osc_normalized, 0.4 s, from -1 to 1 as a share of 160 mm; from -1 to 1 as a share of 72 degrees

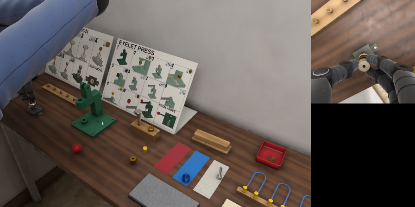R 538 308 93, 0 1 -100, -55 -83 0, 13, tips 0 -20 176, 15 16 178, -15 16 178. Base. Camera 103 -750 763, 63 51 -58, 63 -78 0

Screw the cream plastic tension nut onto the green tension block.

[0.006, -0.009, -0.004, 0.002, 0.002, -0.591, 1.00, 0.000, 0.000, 0.000, 0.000, 0.000, 0.000, 0.000, 0.000, 0.000, 0.000, 0.000, 0.000]
